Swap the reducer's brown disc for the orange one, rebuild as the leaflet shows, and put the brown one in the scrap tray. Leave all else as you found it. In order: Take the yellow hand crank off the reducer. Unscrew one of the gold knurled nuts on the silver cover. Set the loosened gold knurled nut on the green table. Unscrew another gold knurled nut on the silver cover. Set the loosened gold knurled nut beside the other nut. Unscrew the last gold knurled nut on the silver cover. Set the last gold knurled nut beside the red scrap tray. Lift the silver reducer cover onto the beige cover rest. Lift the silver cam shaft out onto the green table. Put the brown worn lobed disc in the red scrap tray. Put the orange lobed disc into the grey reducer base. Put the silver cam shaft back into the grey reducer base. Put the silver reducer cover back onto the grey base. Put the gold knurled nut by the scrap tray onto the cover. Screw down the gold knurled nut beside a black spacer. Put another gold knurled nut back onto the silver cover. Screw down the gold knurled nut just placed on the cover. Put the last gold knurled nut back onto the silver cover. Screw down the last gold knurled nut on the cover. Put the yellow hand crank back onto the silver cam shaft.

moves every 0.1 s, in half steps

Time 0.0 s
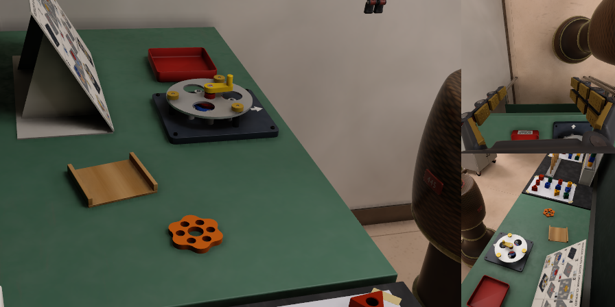C531 R591625653500600500532500405132e638489588

R502496498500500500460
R497496494500500500460
R489498487500500500460
R472500474
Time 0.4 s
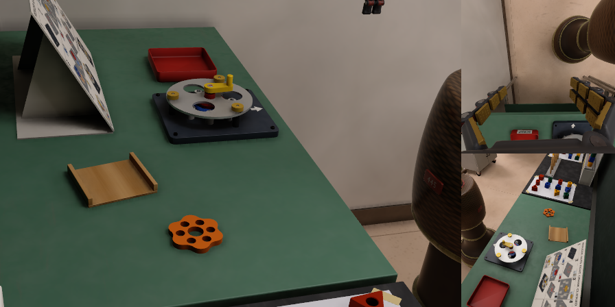C531 R589625651500600500532500405128e638489587

R451502458500498502460
R433504442500498502460
R422504431500498500460
R416506427500498500460
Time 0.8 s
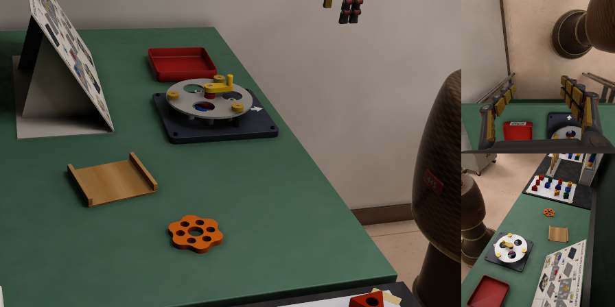C531 R574627639501600500533500406095e633489584

R414506424500498502460
R414506424500498502460
R414506424498498502463
R414506426498498502500
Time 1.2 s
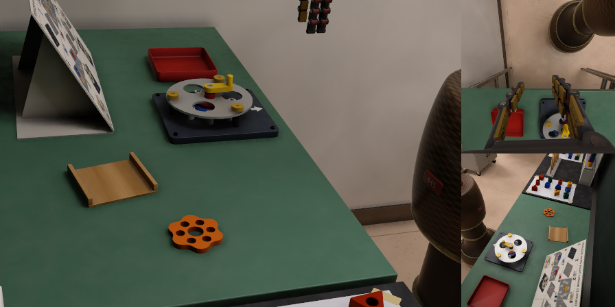C531 R555628623501600500534500406058e624491580

R414506426
R412506424500498502500
R412506424
R412504424498496504500
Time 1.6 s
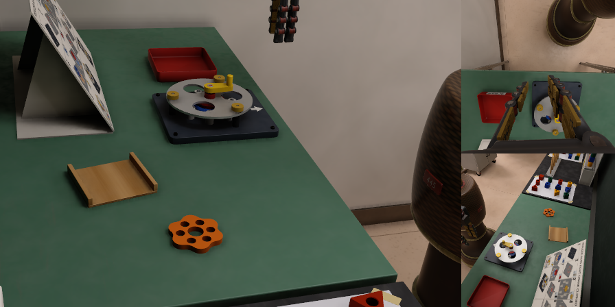C531 R537631607501600501535500406044e613495576

R414504424
R414504426
R414506426500498502500
R414506426
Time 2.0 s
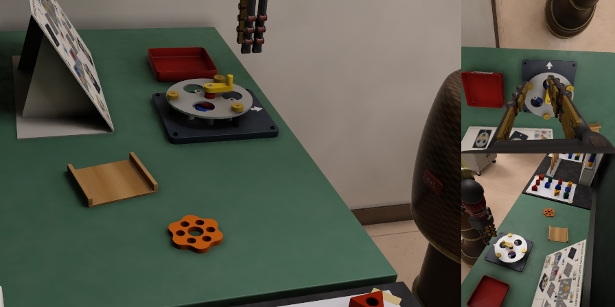C531 R519632592501600501537500407044e602500571

R414506426
R425506435498498502500
R442510449
R463514469
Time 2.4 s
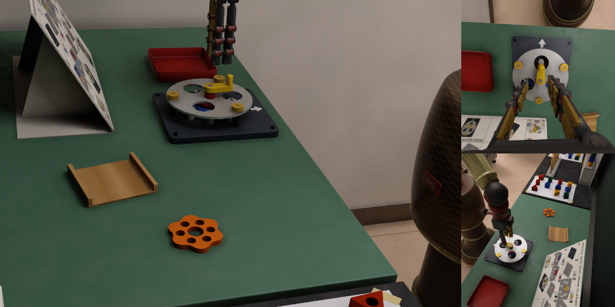C531 R504635579501600500538500407044e592507566

R483518485
R496514496500500502500
hold
R502498498
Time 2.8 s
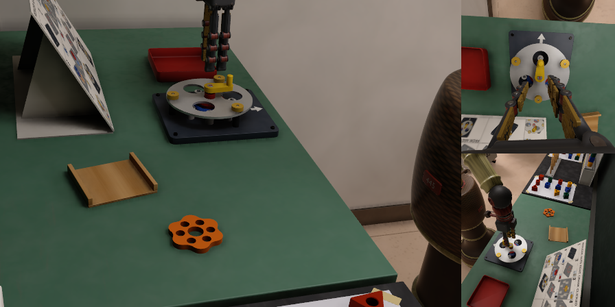C531 R502638579500600500538500407044e589509566

hold
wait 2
R504496498
R506492499
hold
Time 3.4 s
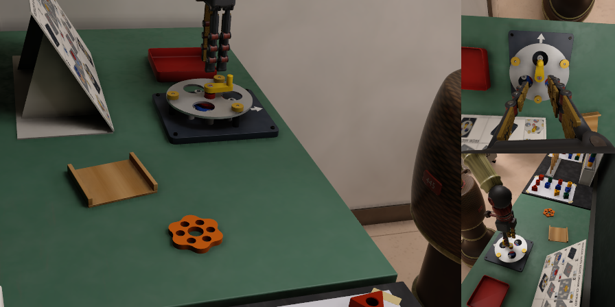C531 R502638578500600500538500407044e589509565

hold
hold
hold
R502502498500502500500
R504508496500506500500
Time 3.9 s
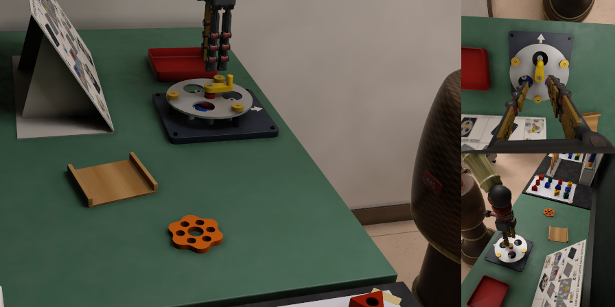C531 R502638578500600500537500407044e589509565

R506520495500510500500
R506528495500512502500
R506534497500510500500
R504536496500506500500
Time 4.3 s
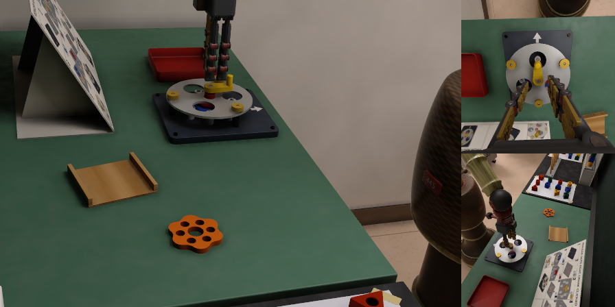C531 R503644578500600500530500405044e587511566

R502532498
R502526498
R504518498
R504514498
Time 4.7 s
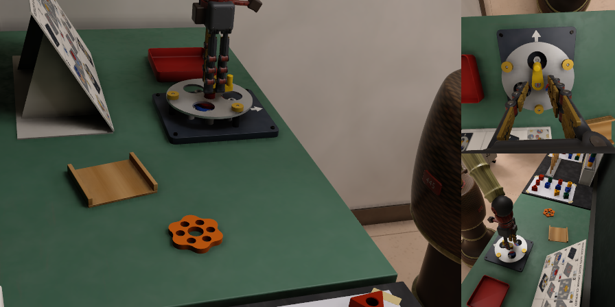C531 R503650577500600500529500404044e585514566

hold
hold
hold
R504496498500502500474
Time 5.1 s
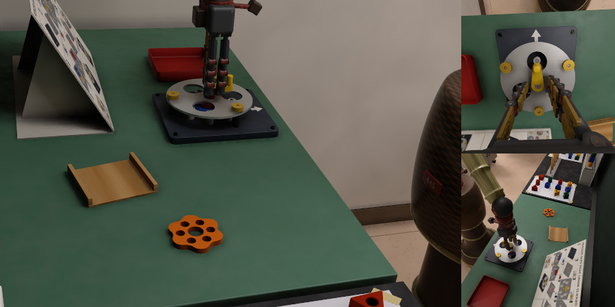C531 R503651577500600500529500404044e584515566

hold
R502498500
hold
hold
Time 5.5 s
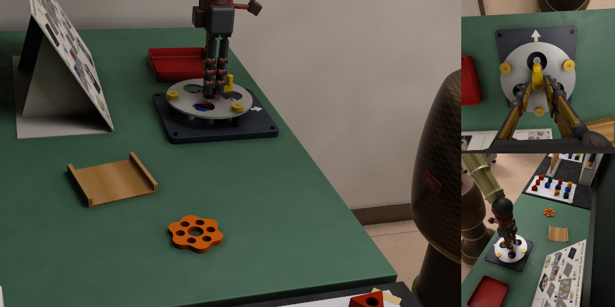C531 R503651578500600500528500404027e584515566

hold
hold
hold
hold
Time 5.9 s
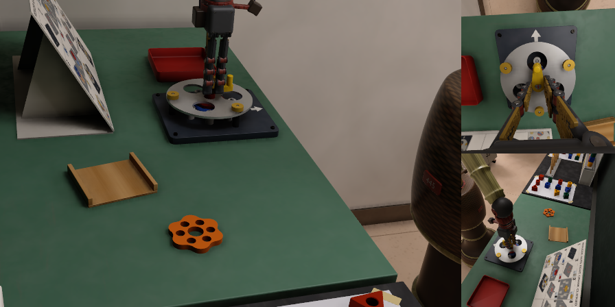C531 R503651578500600500528500404026e584515566

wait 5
R502488498
R502480498
R502466498
R503456494
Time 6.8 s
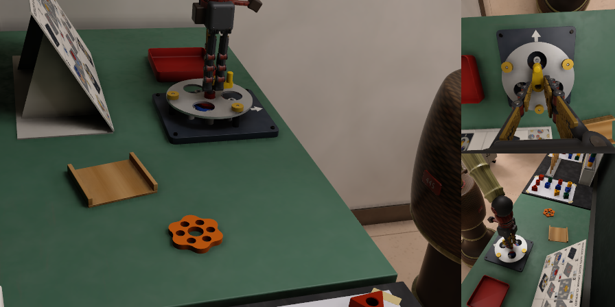C531 R503650578500600500528500404026e586513566

R498462482
R489474465
R479486442
R473494421
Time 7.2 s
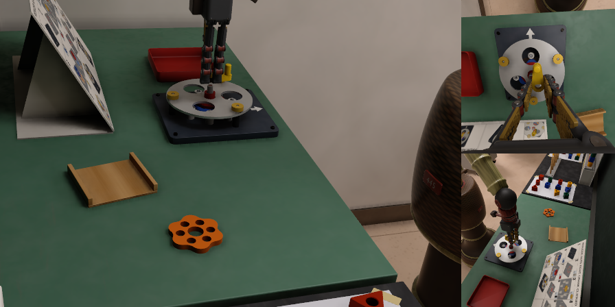C531 R501643571500600500528500404026e586512562

R468496405
R469496397
R467496395
R466496399
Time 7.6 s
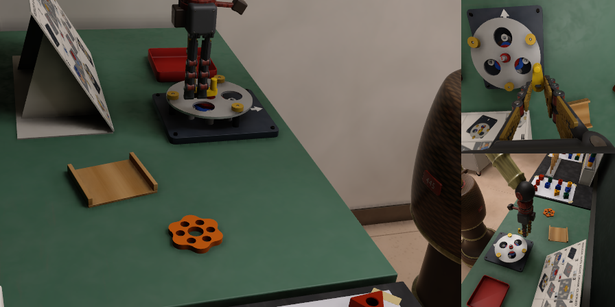C531 R494643550501600501528500404026e582515552

R468502409
R474514424
R484536448
R492558471
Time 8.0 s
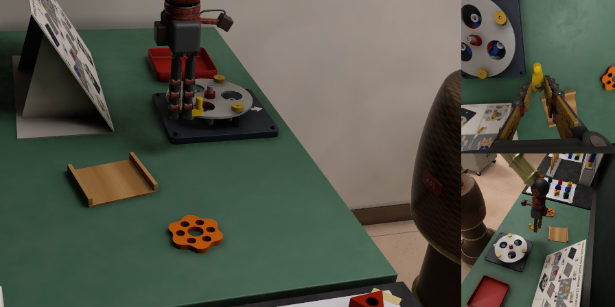C531 R488647534501600501528500404026e577521544

R499576490
R500582498
R502570502
R504552502
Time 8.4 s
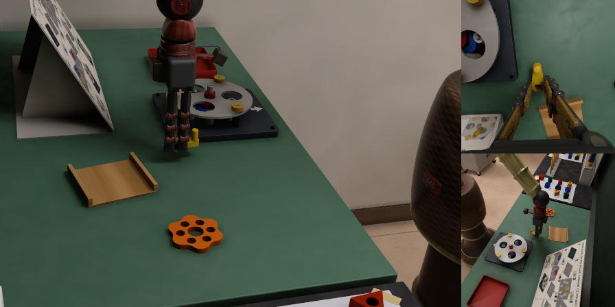C531 R487663532501600500528500404026e571531543

R504530502
R504518502500500502515
R502506500500500502513
hold
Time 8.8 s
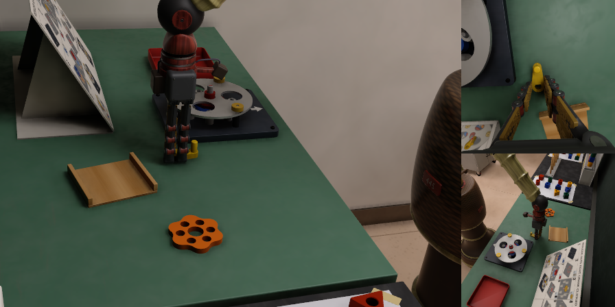C531 R487668532500600500528500404026e570533543

hold
hold
hold
hold
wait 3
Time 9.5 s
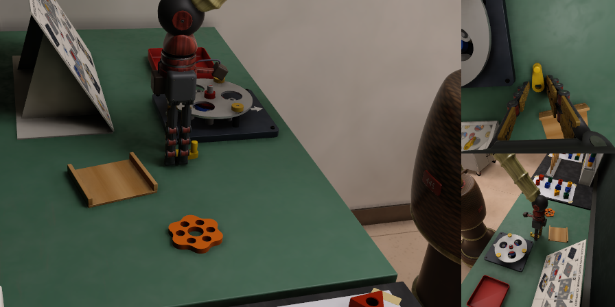C531 R487669532500600500528500404039e570533543

R502486500
R502470500
R502442500
R502422502
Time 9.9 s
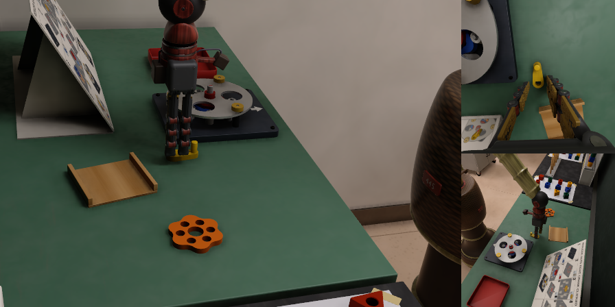C531 R487661532500600500528500404039e572530543

R502410502
R502414504500506500500
R501434512500522498500
R500460524500540498500
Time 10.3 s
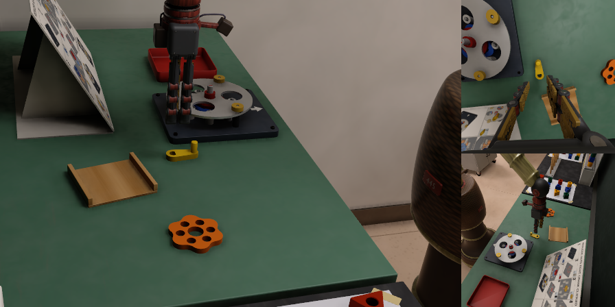C531 R487646534500600500518500402039e577521544

R496482542500566498500
R495492556500588500500
R497496564500604500500
R498498568500610500500
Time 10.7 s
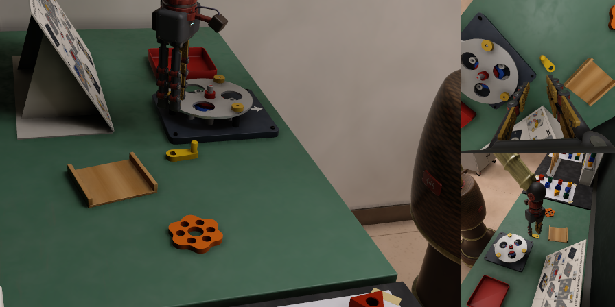C531 R486645546500600500455500411039e577521550

R498496570500614500500
R496496570500616500500
R496496570502616500500
R496496568502612500500
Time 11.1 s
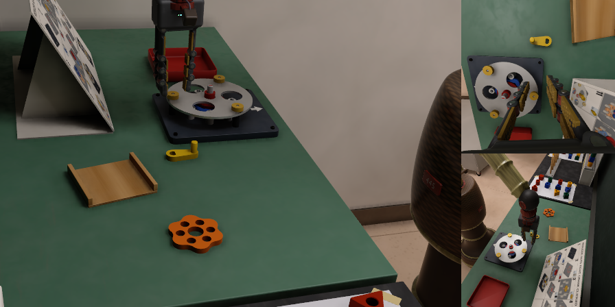C531 R485645559501600500407500463039e576522557

R499496560502604500500
R500498552500590502500
R501508538500566502500
R500520524502542500500
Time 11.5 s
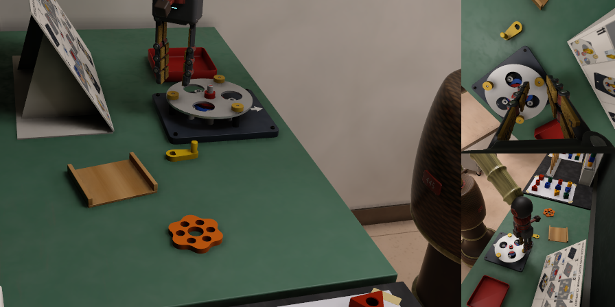C531 R484646571500600499405500530039e575523563

R501534510502520500500
R502540502
R504532500500502500500
R504518498500500500476
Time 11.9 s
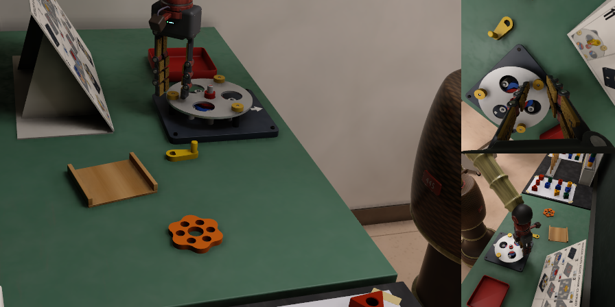C531 R484654572501600500407501536039e573528563

R502506498
hold
hold
hold
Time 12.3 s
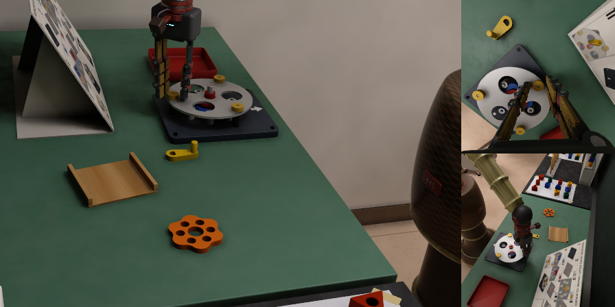C531 R483655572501600500407501535034e572528563

hold
hold
hold
hold
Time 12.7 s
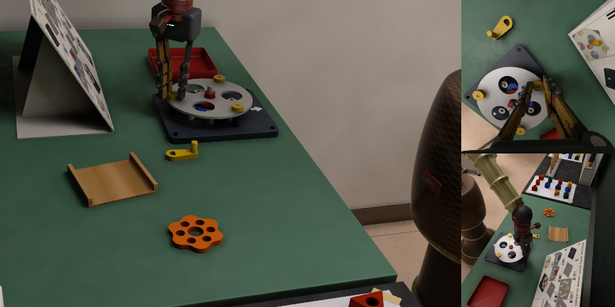C531 R484655572501600500406501535024e572528563

hold
hold
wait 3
R502496500500456500500
R502496500500414500500
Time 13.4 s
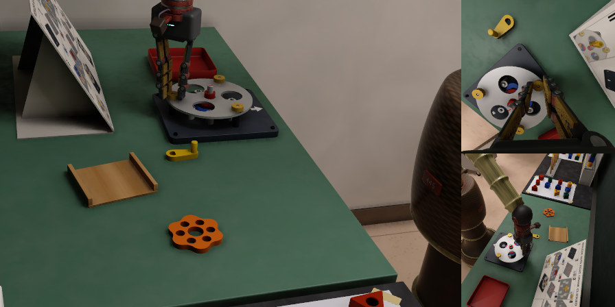C531 R484655572501600500403501525023e572528563

R502496500500392500500
R502496500500390500500
R502496500500390500500
R502496498500390500500
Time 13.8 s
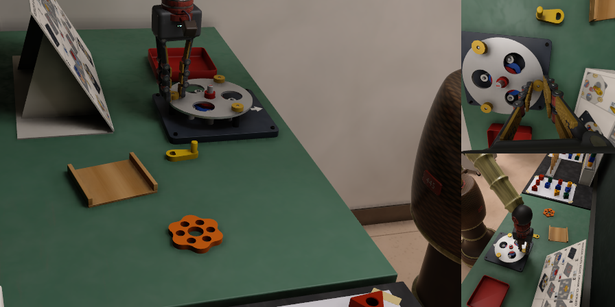C531 R484655572501600500413501450023e572528563

R502496498500390500500
R502496498500390500500
R502496498500390500500
R502496498500392500500
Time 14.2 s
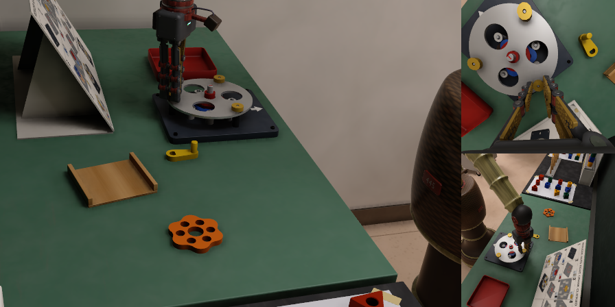C531 R484655572500600500465500406023e572528563

R502496498500392500500
R502496498500392500500
R502496498500390500500
R502496498500390500500
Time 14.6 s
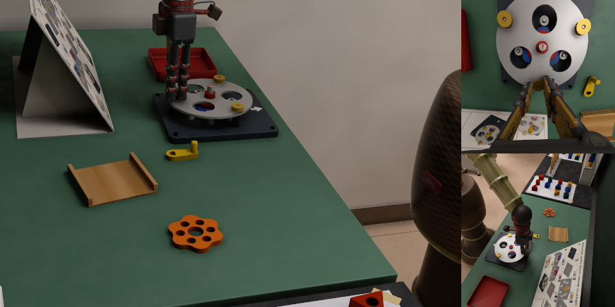C531 R484655572500600500541500409023e573528563

R502496496500392500500
R502496496500392500500
R504496496500390500500
R504498496500390500500
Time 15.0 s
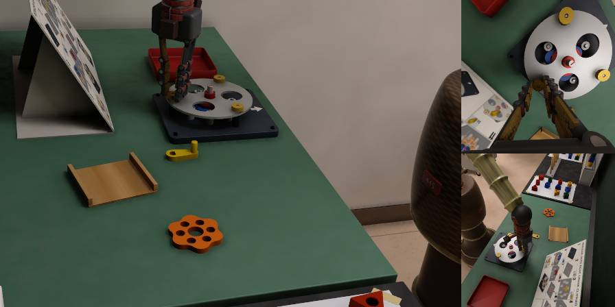C531 R483655572500600500593500465023e573528563

R504498498500392500500
R504498498500392500500
R504498498500392500500
R504498498500390500515
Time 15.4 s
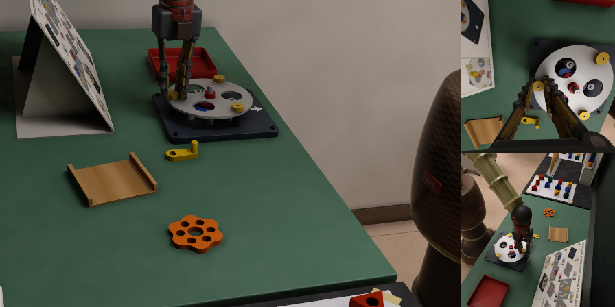C531 R483655572500600500587500550023e573528563

R504498498500390500511
R504498498500398500500
R504496498500436500500
R504496498500482500500
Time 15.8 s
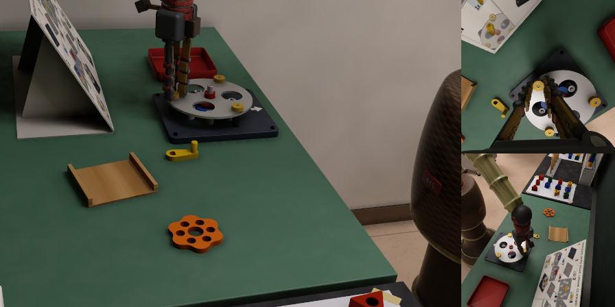C531 R484655572500600499537501593026e573528564

R502494500500542500500
R502494500500588500500
R502496500500610500500
R502496498500614500500
